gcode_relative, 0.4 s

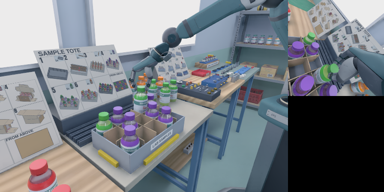R 574 -355 164, 0 0 -100, 81 -58 0, 28, tips 16 24 124, 21 68 125, 4 67 125. Base. Camera 888 293 412, -42 -83 -37, -90 44 3

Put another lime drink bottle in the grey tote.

G91 G1 X-0.4 Y-0.7 Z-9.3 A0.0 B0.0 C0.0 S13.5
M100 (thumb) -1.4 -0.2 -0.7
